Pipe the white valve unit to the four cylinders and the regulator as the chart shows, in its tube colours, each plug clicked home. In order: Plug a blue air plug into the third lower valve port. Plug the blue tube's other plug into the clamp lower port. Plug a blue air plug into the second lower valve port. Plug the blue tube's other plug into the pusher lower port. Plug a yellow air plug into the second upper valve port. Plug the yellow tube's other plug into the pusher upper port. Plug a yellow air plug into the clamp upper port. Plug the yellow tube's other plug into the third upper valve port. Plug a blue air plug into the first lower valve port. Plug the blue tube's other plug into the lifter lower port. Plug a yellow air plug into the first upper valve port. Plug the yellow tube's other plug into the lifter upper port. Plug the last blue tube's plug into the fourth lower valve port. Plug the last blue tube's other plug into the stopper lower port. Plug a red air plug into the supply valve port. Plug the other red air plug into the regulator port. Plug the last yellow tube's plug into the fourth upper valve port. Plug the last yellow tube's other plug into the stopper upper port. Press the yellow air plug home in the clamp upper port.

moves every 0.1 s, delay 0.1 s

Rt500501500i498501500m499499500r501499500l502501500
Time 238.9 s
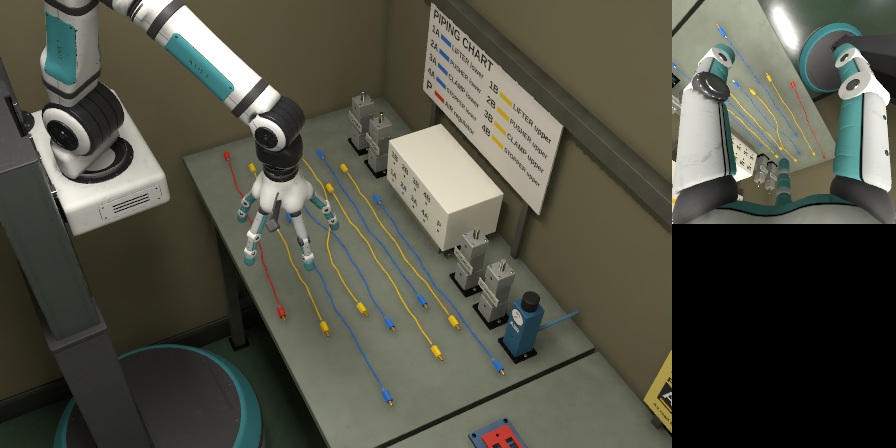C547 R476758485500600500450500587158t500410647i585472647m553573647r447573647l415472647e398642523

Rt500504500i494502501m496495501r504495501l506502501
Rt500527507i482506505m489485505r511485505l518506505
R499500500t500530507i482506505m489485505r511485505l518506505
Rt500530505i482506504m489485504r511485504l518506504
Rt500534498i482506502m492488501r511484502l518506502
R500499500t500537493i484505501m494492500r511484501l516505501
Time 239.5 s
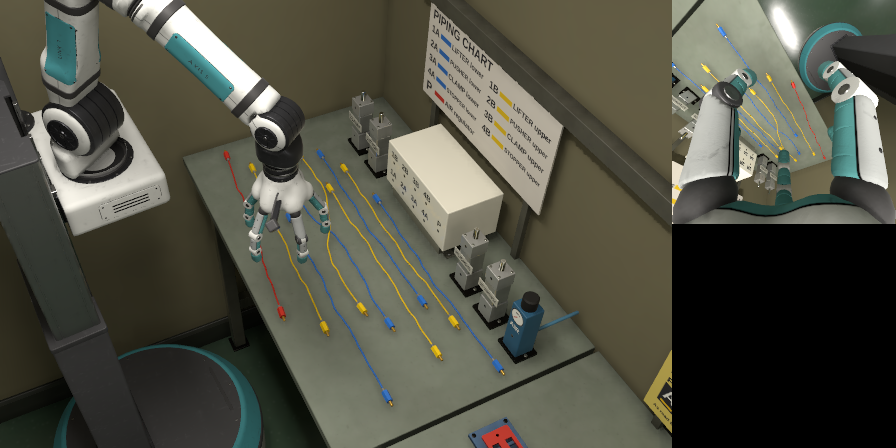C547 R476758485500600500450500587117t500441654i566479652m541557652r459557652l434479652e398642523

Rt500536488i487504500m495494500r511484500l513504500
Rt500533482i491503499m496494499r511485499l509503499
Rt500529480i493502498m496495498r511485497l507502498
Rt500522483i495502498m497496498r511485496l505502498
Rt500518487i495502498m497495498r511486495l505502498
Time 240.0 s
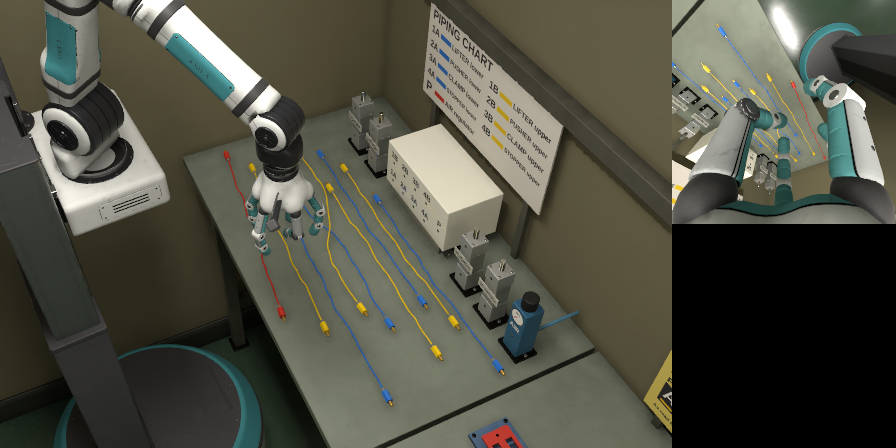C547 R476758485500600500450500587050t500497634i547485652m533545651r476533652l453485652e398642522

Rt500515488i495502498m496495498r511486494l505502498
Rt500515481i495502498m496495498r510486493l505502498
R499497500t500513478i495501497m497496498r510487492l505501497
R499490500t500508486i496501498r509487491l504501498e499491500
R499481500t500504492r509488490e500482500
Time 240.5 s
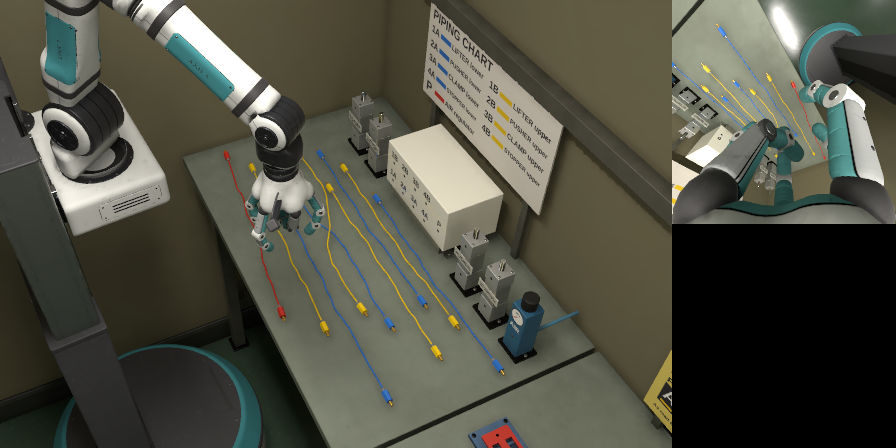C547 R476758485500600500450500587041t500524608i539488648m527538648r492511642l461488648e398642523

R500475500r508488489e500477500
R500474500r508489488e499478501
R499476500r507490488e499479500
R499481500r507491487e501479499
R499489500r506492487e503483498
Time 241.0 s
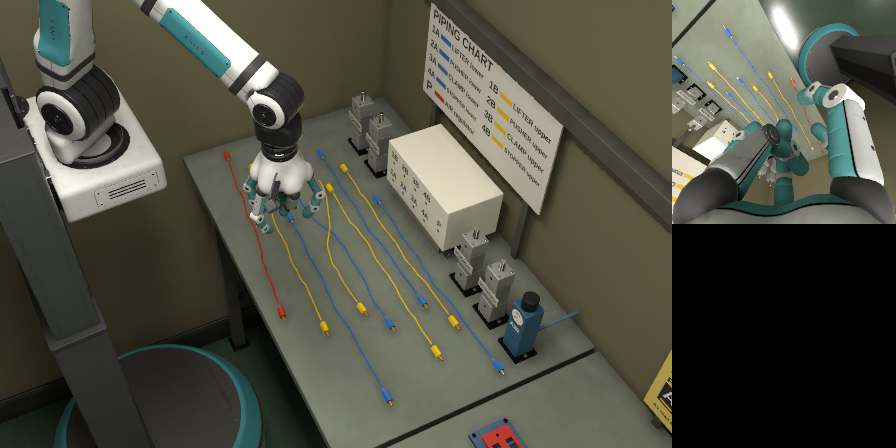C547 R476746485500600500450500587038t500528600i537488647m527537647r504494626l463488647e397631523

Rr506492486
Rt500500501r505493486
Rr505493486
Rr505493486
Rr505493486
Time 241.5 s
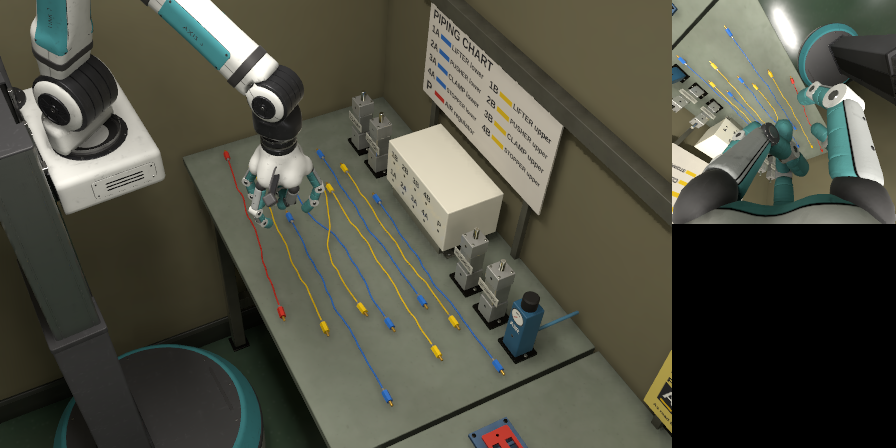C547 R476743485500600500450500587042t500528599i537488647m527537647r507489616l463488647e398627522

Rr505494486 B500496500
Rr505494486 B499485500
Rr505494486 B498472500
Rr505494486 B497461500
B497458500
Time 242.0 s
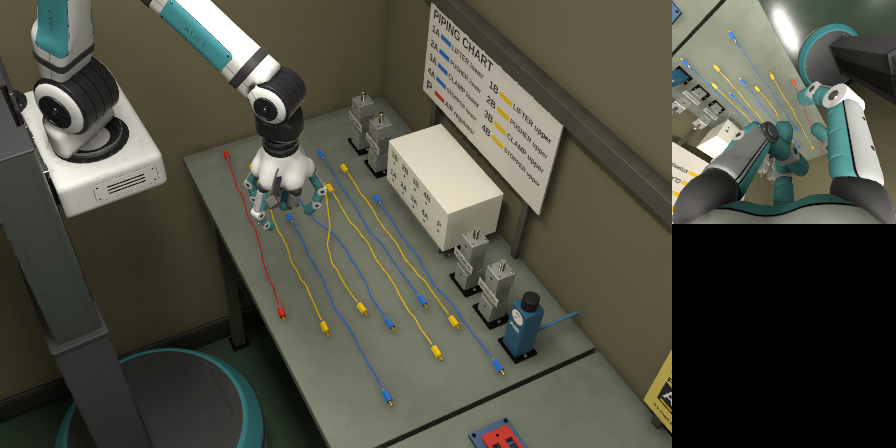C547 R478743481500600499450501587043t500528599i537488647m527537647r508488613l463488647e401627517

B497462500
B498474500
Rr505494486
Rr505494486
Rr505494486
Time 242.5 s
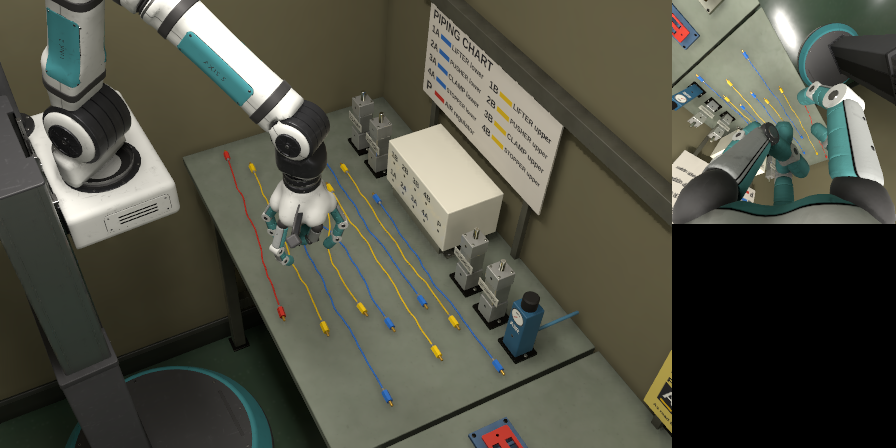C547 R486744464500600501450499587043t500529598i537488647m527537647r508488612l463488647e407627503

R500499500r504494486
hold
hold
Rr505494486
hold
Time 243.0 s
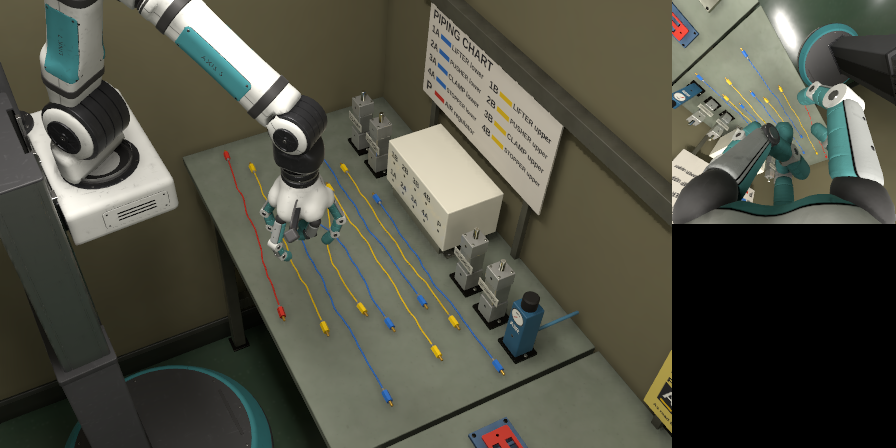C547 R485743466500600500450500587043t500529597i537488647m527537647r508489612l463488647e407627503

hold
Rr504494486
Rr504494486
hold
R501501500500501500500r504494486
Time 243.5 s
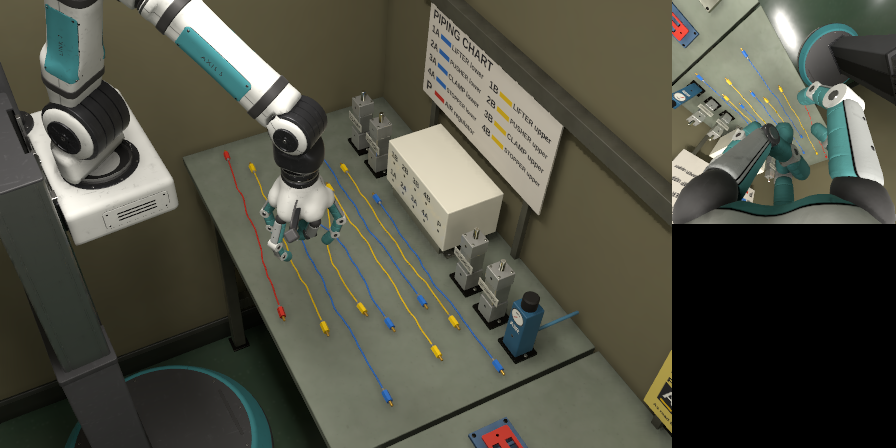C547 R485743466500600500450500587043t500529596i537488647m527537647r508489611l463488647e407627503

R502504501499503499500
R504507502499504498500
R506509503499505497500
R508511504498507497500r504494486
R510514505498509496500r504495486
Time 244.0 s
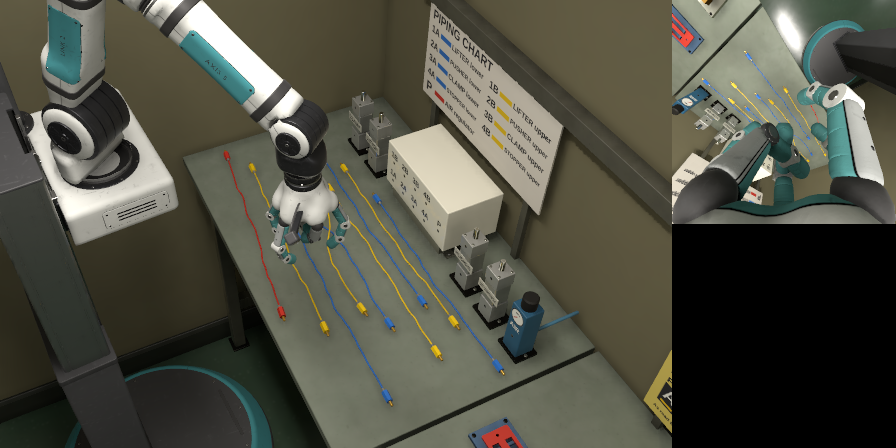C547 R488747467503600498457503590043t500529597i537488647m527537647r508488610l463488647e409627503

R512516506498511495500
R512518507498512494500
R513520509499513494500
R514522510499514493500
R515522512500515491500
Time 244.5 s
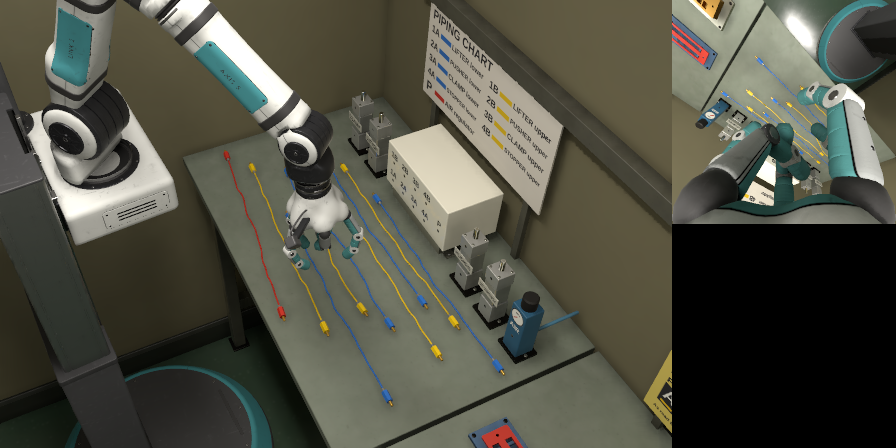C547 R495757470511599494478508597043t500529596i537488647m527537647r508489610l463488647e414629502

R515523514501516490500
R515523516501516490500r504495486
R514524518502517489500
R513523520504518488500
R513522522506518488500
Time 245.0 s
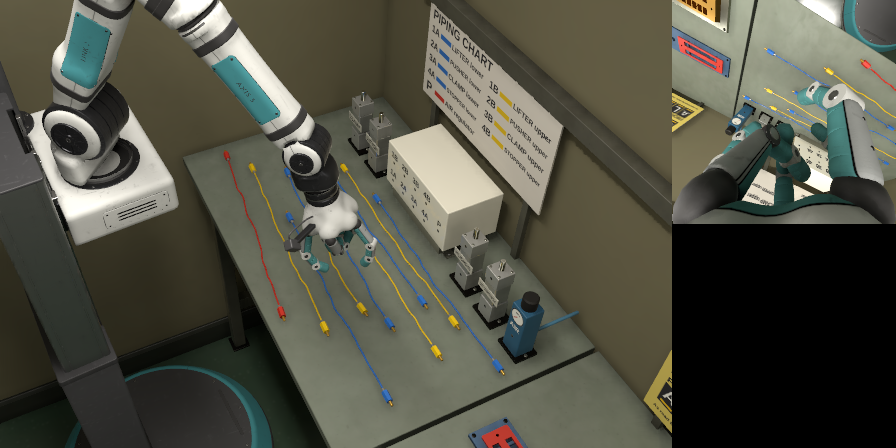C547 R504769479526596490509507599043t500530595i537488647m527537647r508489610l463488647e422632502

R511522524507517488500
R510521525508517488500
R508520526510517488500
R506519528511517488500
R504517530513517488500
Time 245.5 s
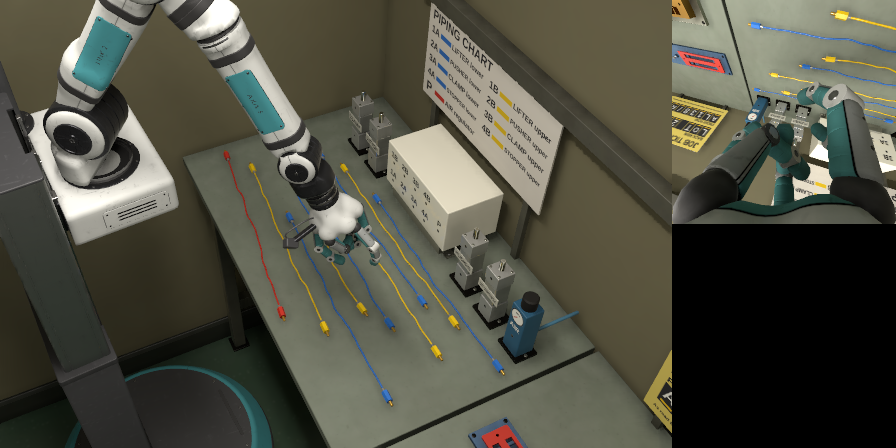C547 R510781492543590493540488591043t500530595i537488647m527537647r508489609l463488647e431636504

R503515531514516488500
R500513530515515489500
R499511529516513490500
R497510528516512491500
R495508526516512492500
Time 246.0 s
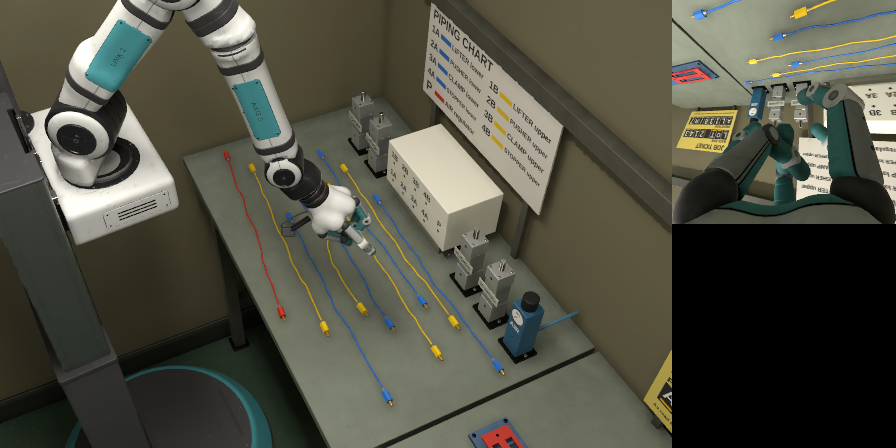C547 R512788508559581501558457569043t500530596i537488647m527537647r508489609l463488647e440641508

R494507525517511493500r504494486
R494505524517510494500
R493504522516509495500r504494486
R493502520515507495500
R492502518513506496500
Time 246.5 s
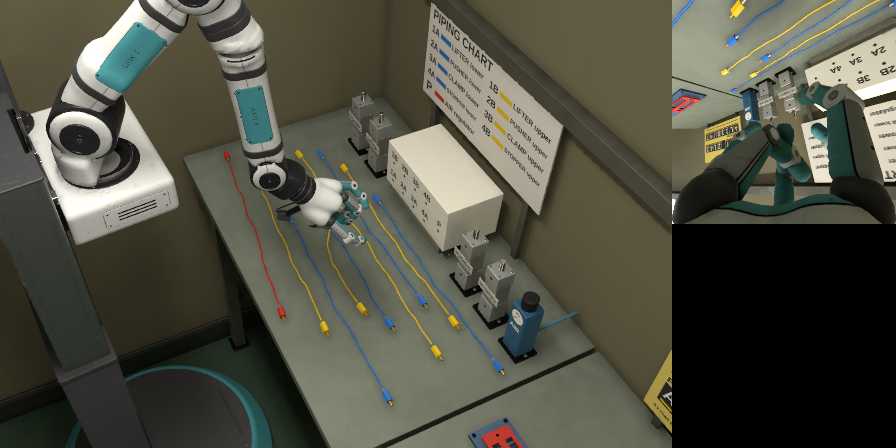C547 R509791521569572511563434541043t500530595i537488647m527537647r508489610l463488647e446646513

R492501515512506497500
R493500513511505498500
R494500510510504498500
R495500508508503498500
R496500506505502499500
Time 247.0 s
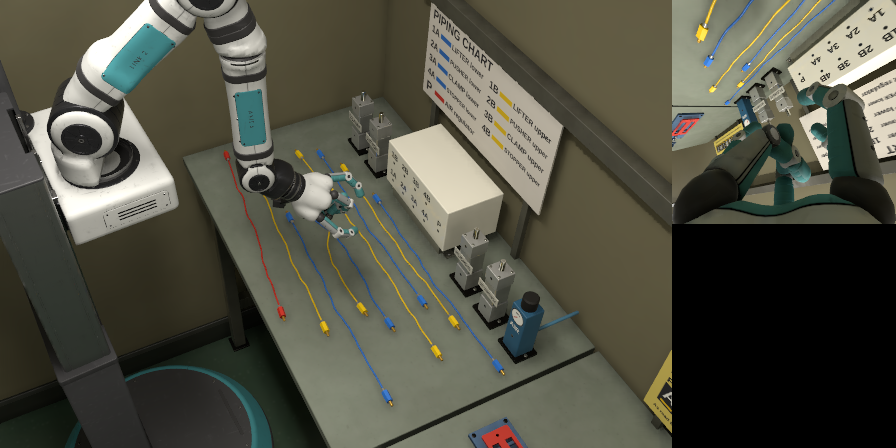C547 R506792529573566518563425521043t500530594i537488647m527537647r508489610l463488647e450649516

R497499503503501499500
hold
R499499499501500500500
hold
hold
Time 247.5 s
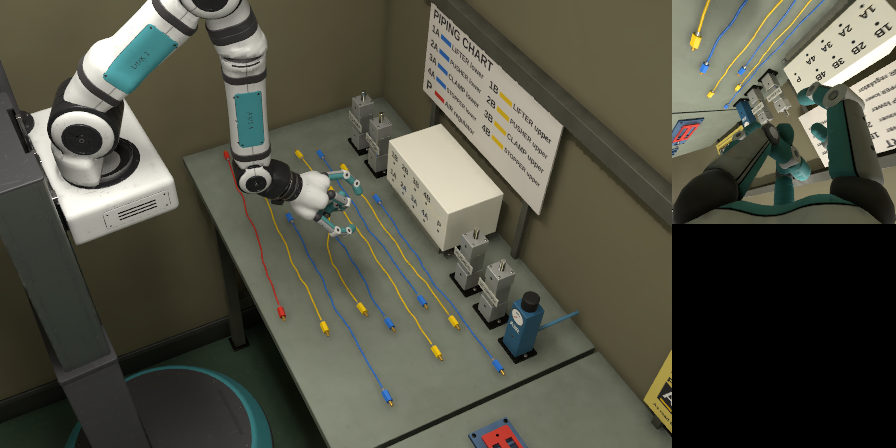C547 R505792530574564520562423516043t500530596i537488647m527537647r509489609l463488647e451650517

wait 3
R498498499
hold
hold
Rr504495486
hold
Ri491503501m493491500l509503501
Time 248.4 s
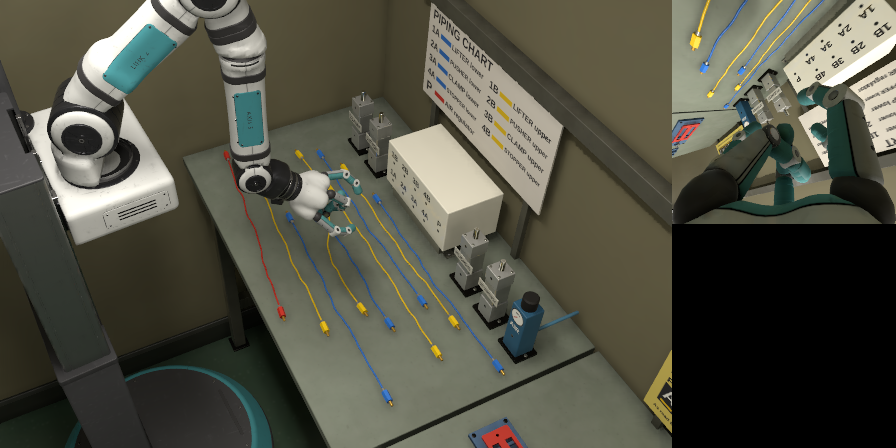C547 R505791530574564520562423517043t500530594i537488647m527537647r508489610l463488647e451649517

Ri493502502m496494502l507502502
Ri493502502m492489499l507502502
Ri492503501m490486495l508503501
Ri490503499m490486494l510503499
Ri489504498m490487493r504494486l511504498
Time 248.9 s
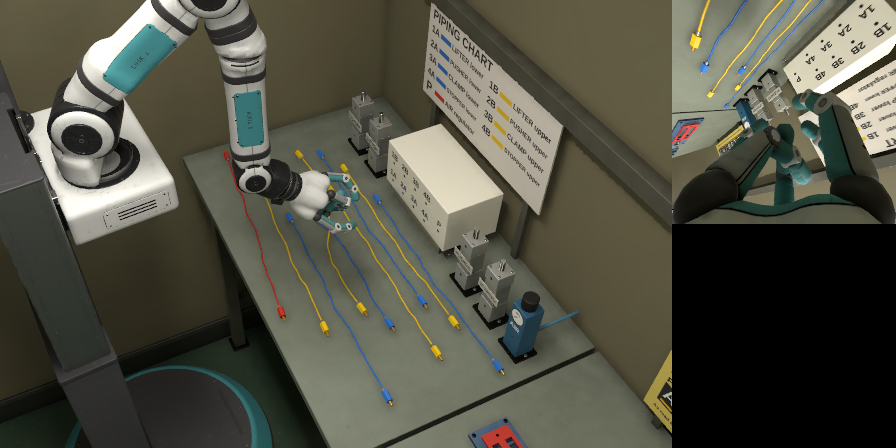C547 R505791530574564520562423517031t500530593i527491650m516522645r508490610l473491650e451649517

Ri490503498m491487492l510503498
Ri494502498m491488491l506502498
Rm492488490
Rm492489489
Ri499500500m493490489l501500500
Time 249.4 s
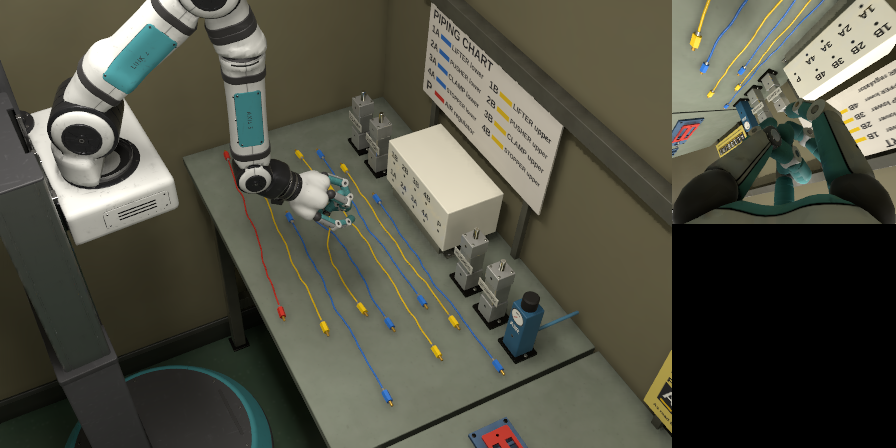C547 R505791530574564520562423517016t500530594i516495647m503504632r508490610l484495647e451649517

Rm493491488
Rm493491488r504494486
R501501498m493492488
R509506496500501500500m492492488
R517510494500503500500m492492487
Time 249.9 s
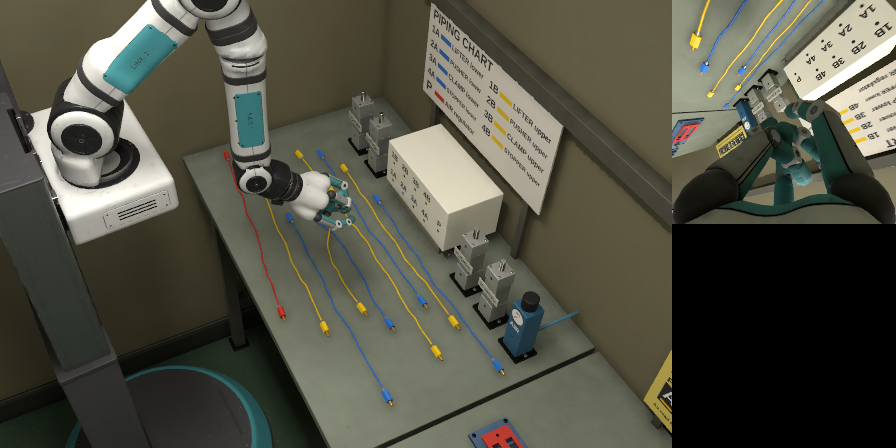C547 R506792530574564520562423517015t500530592i515495647m500497627r508489610l485495647e451650517

R521514494500508500500
R522515494500514501500
R519515495500518501500m492492487r504495486
R516513496499519501500
R515513497499520501500r504495486
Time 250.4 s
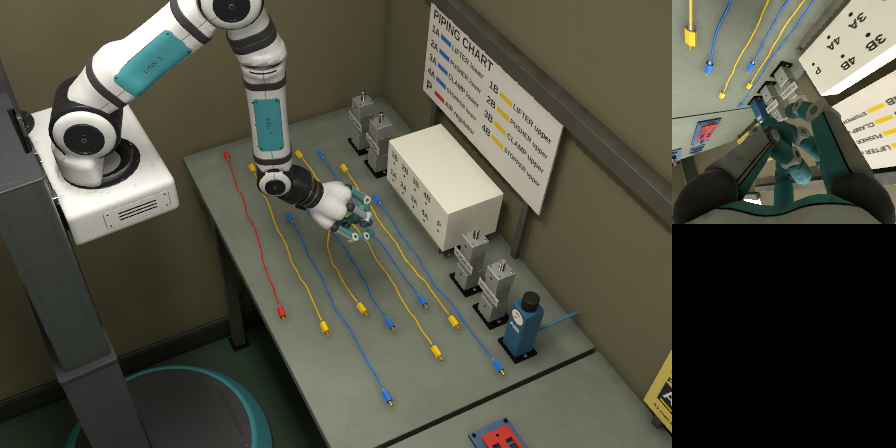C547 R517800527576565504565424503016t500530593i515495647m500496626r508489609l485495647e457657521

R516513497500520501500r504495486
R516514496500520501500m492493487
R516513496500520501500
R515514496500520501500
R515514496500519501500
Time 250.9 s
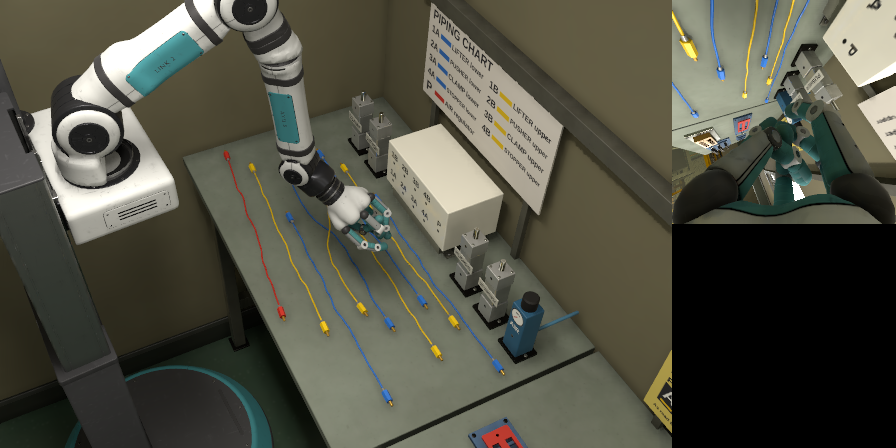C547 R526807524571567477563425479016t500531592i515495647m500496626r508489609l485495647e461665532

R515515496500519500500
R515515496500520500500
R514516497501520501500
R514516497501519501500m492493487
R514516496501519501500
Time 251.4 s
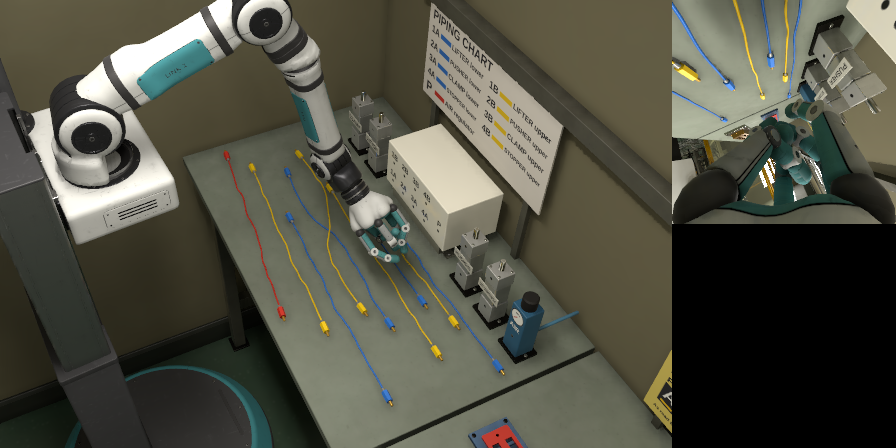C547 R534816522558568454553426458016t500531593i515495647m499495626r508489609l485495647e465676539

R514516496501519501500
R513517496501519500500
R513519496500519500500
R514523496501517501500
R514527496501514501500
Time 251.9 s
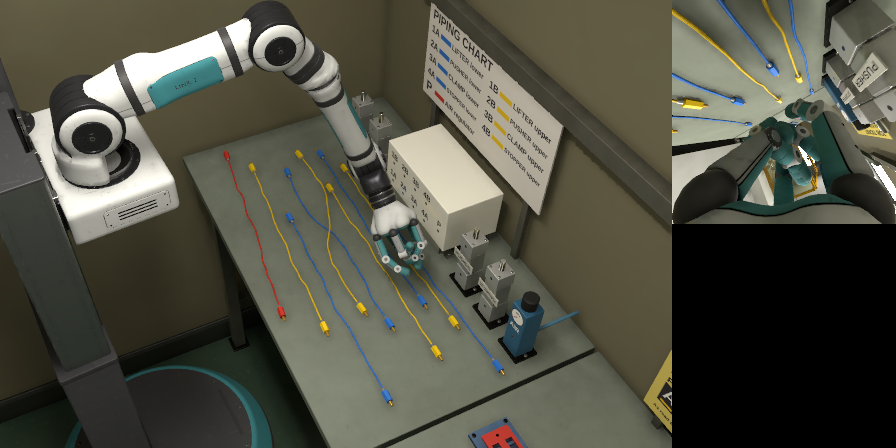C547 R541826520538569438536427441016t500531592i515495647m499495626r508489609l485495647e470692542

R510527496501508500500
R506522497
R502511498m492493487
hold
R499499499
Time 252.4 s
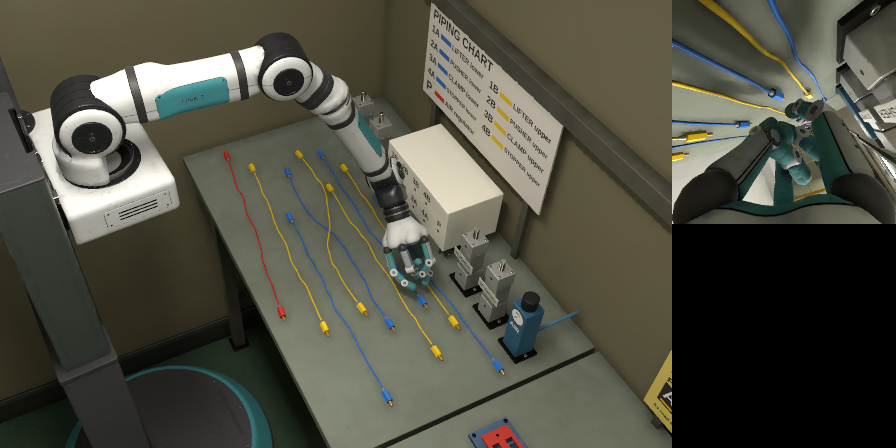C547 R545837519531570435530428437016t500531592i515495647m499495626r508489609l485495647e473708541

R499499499500500500500
hold
hold
R502503494
R504508490
R504515489
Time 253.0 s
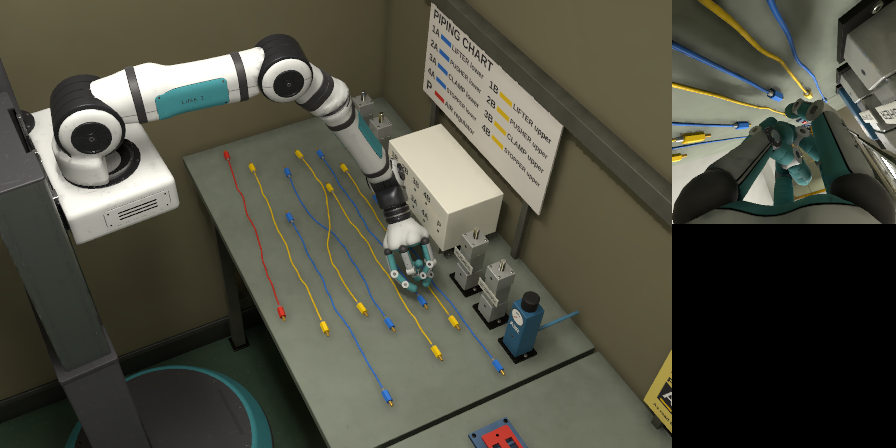C547 R546838517531569435530428437017t500531593i515495647m499495626r508489609l485495647e473708540

R503517493m492493487
R500516496
R499511498
R499506499
hold
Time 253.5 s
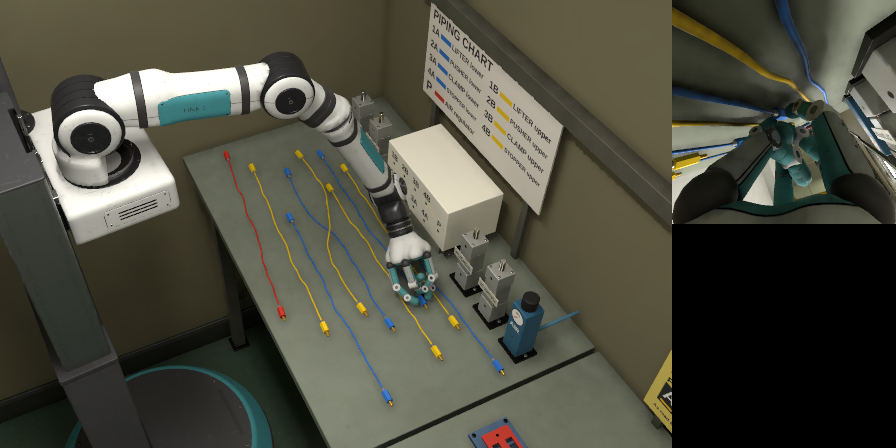C547 R547846515531569435530428437016t500531592i515495647m499495626r507489609l485495647e474716539

hold
hold
Ri487504494l513504494
hold
Ri487504493m492493487l513504493
Ri486503492l514503492
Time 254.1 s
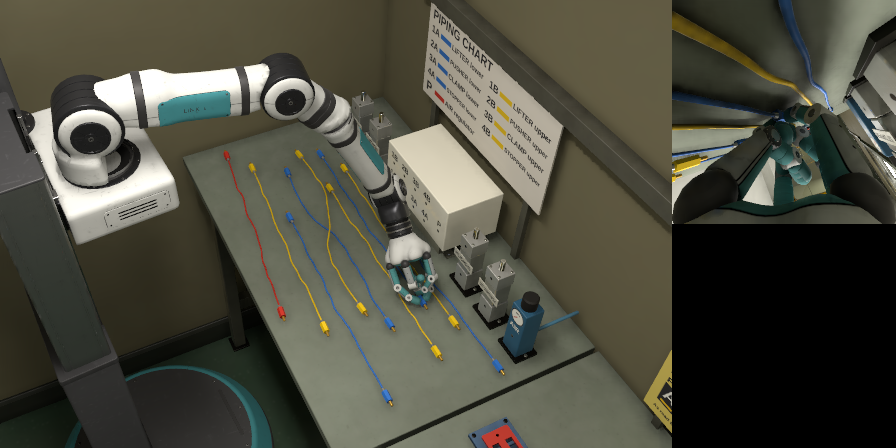C547 R547846515531569435530428437017t500531593i510498645m499495626r508489608l490498645e474717539

Ri486502491l514503491
Rl514502491
hold
hold
hold
R497490500
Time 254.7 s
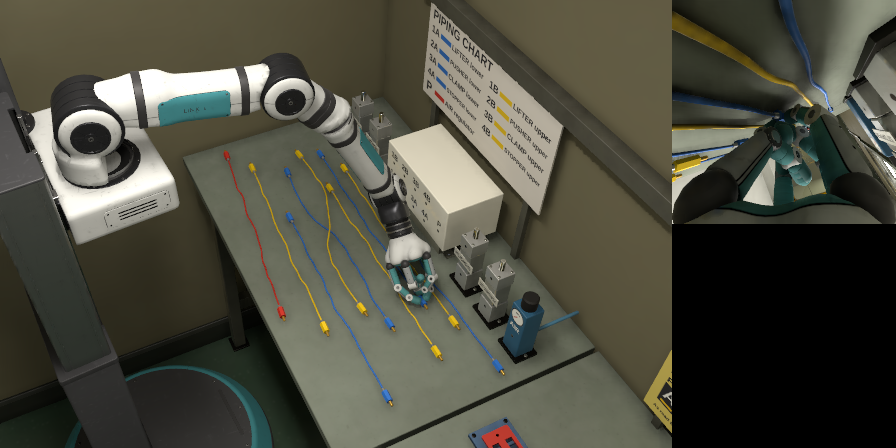C547 R547846515531570435530428437017t500531592i510499645m499495626r507489608l490499645e474717539

R494481502
R490475509500495500500
R486475514500490500500
R486478516501485500500
R488484515501482501500
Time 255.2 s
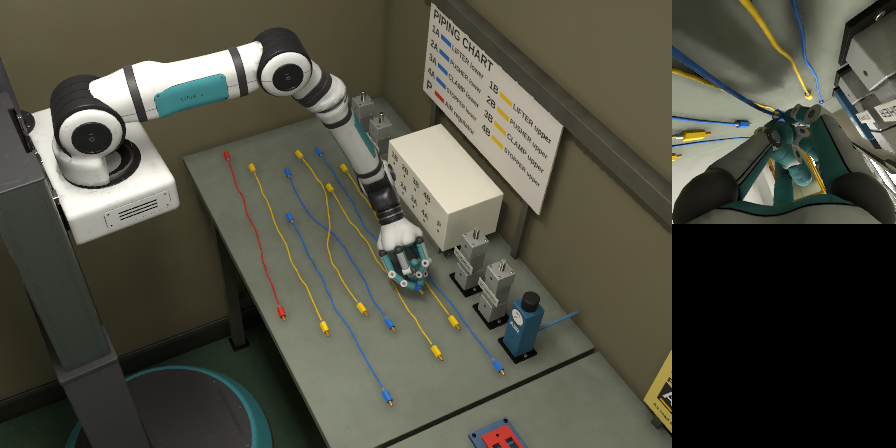C547 R543836520538570439536428441017t500531592i510499645m499495626r507489609l490499645e473705541

R489489514501482501500
R489491514501482501500
R489491515501481501500
R489491515500481501500
R490492515500482501500
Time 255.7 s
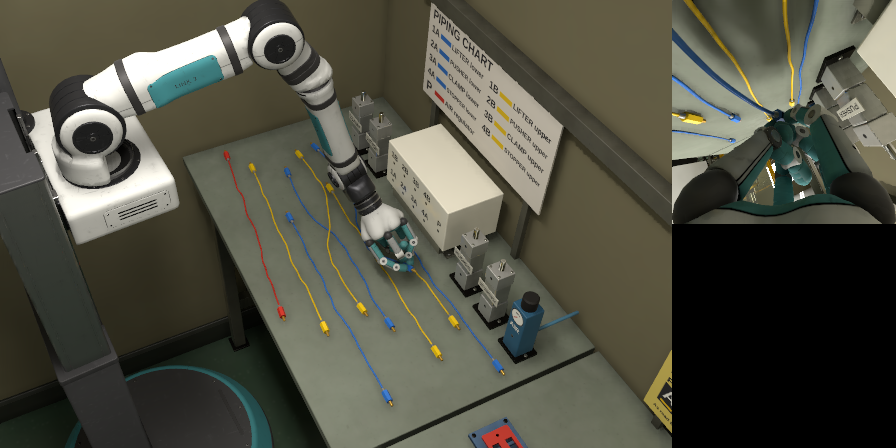C547 R538830528555571456556430456017t500531592i510499645m499495626r507489608l490499645e470691542

R491493516501482501500
R491493516501481501500
R491493516501481500500
R491494516501481501500
R492494516501481501500
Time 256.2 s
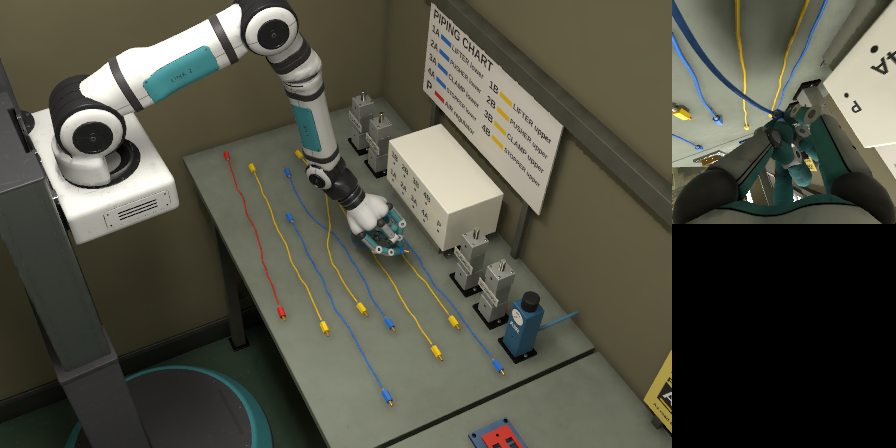C547 R533827538565572477568431477017t500531592i510499645m499495626r507489608l490499645e467684542

R493495516501482501500
R494495517500482501500
R494495518500481501500
R494495518501481501500
R496495518501481501500
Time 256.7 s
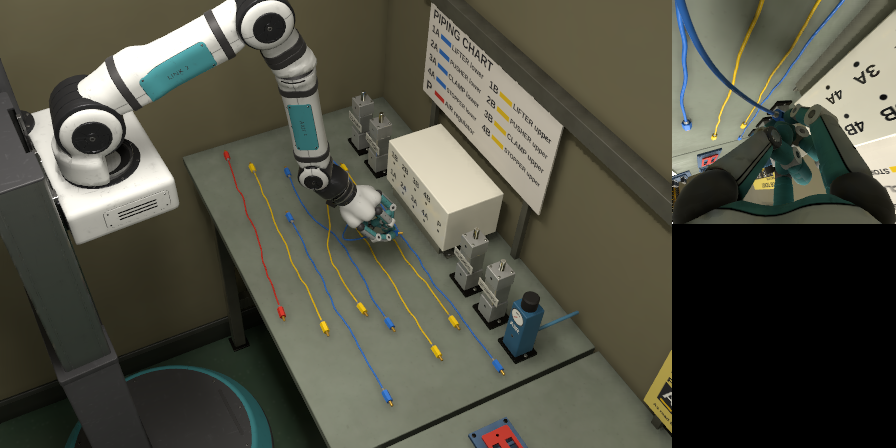C547 R530825548568574500574432501017t500531593i510499644m499495626r507488608l490499645e466680540

R497496518500481501500
R499497518500481501500
R500497519500482501500
R505498524500483501500
R511499527500486501500
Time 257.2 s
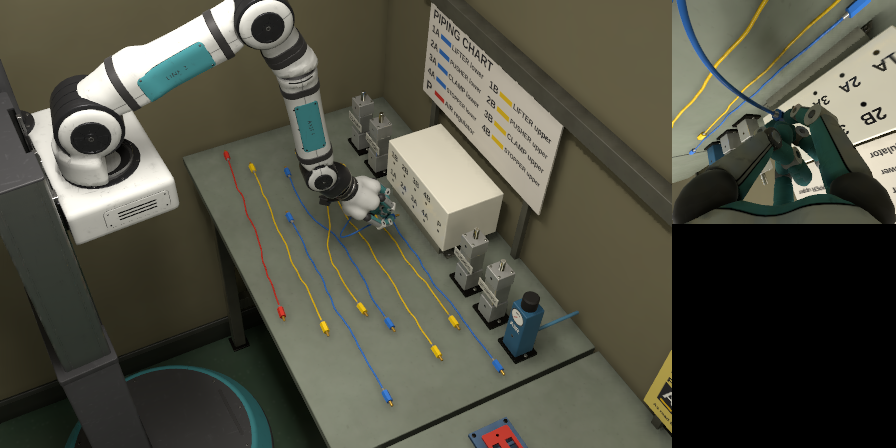C547 R529823559562575522570434526017t500531592i510499644m499495626r507489608l490499644e466677538

R515500523500491501500
R515501516
R510500508
hold
hold
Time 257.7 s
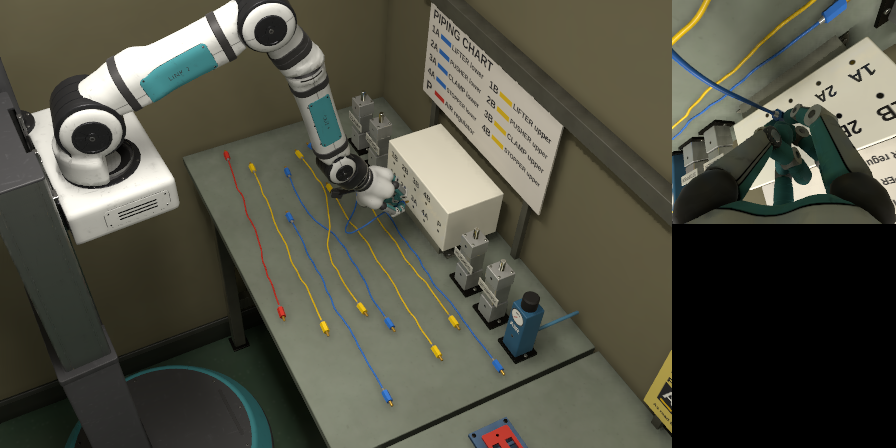C547 R536824569559576528568435534017t500531593i510499644m499494625r507488608l490499644e467680539

hold
R501506502500501501500
R502513505499501503500
R503517507499501504500
R504516507499500504500
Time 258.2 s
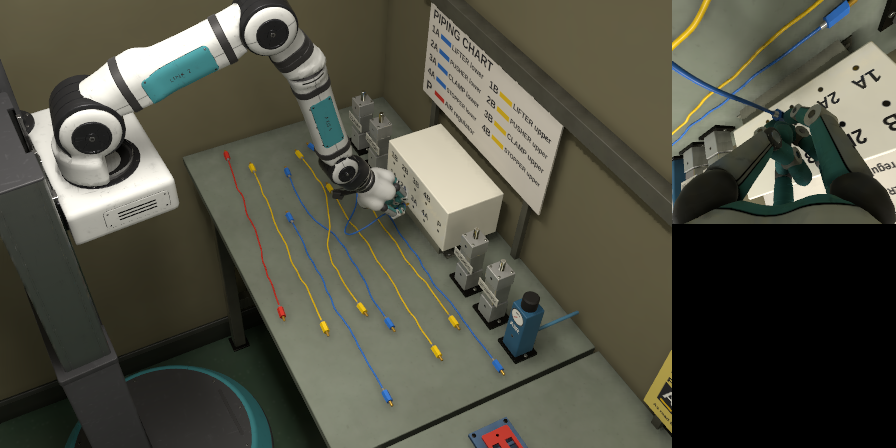C547 R536828570557578527570437533017t500531592i510499644m499495626r507489608l490499644e467683541

R505511505499500502500
R506505503
R506501502
R505499502
R505498502
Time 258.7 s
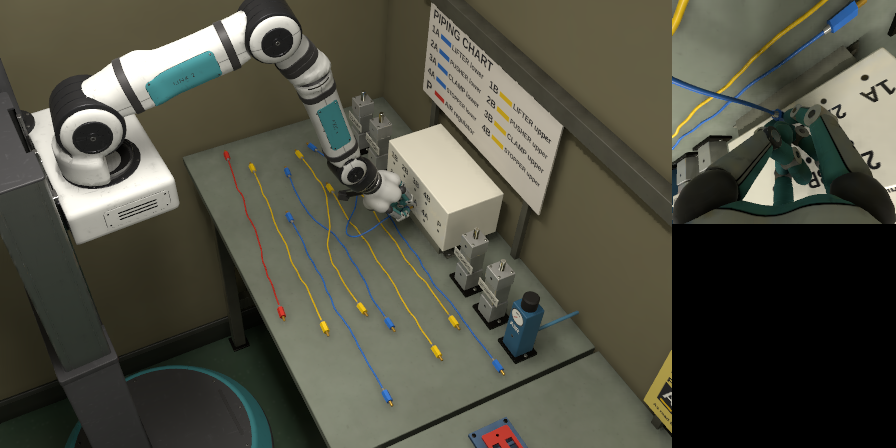C547 R540832573555579526572439534017t500531592i510499644m499494626r507488608l490499644e469688542

R504498501
R505497502500500500500
R506497502
hold
hold
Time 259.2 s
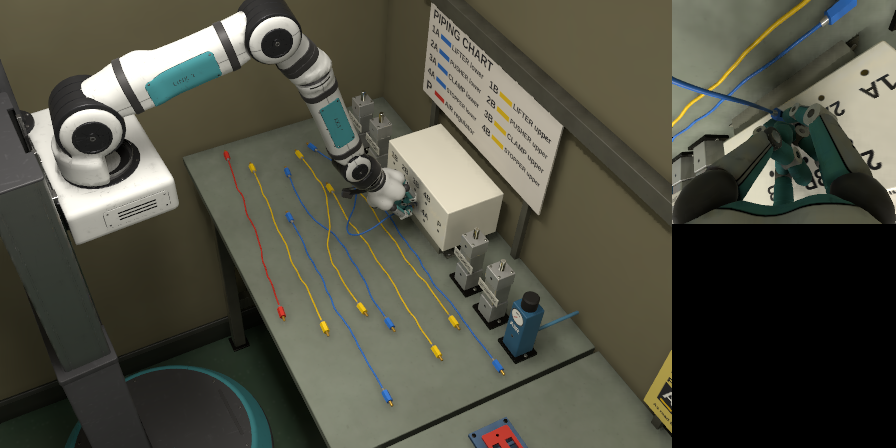C547 R542832574554580526572440534017t500531592i510497645m499494625r507488608l490497645e469689543

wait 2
Ri507498500m492493487l493498500
hold
Ri508498500l492498500
Ri507498501l494498501
Ri502499502l499499502
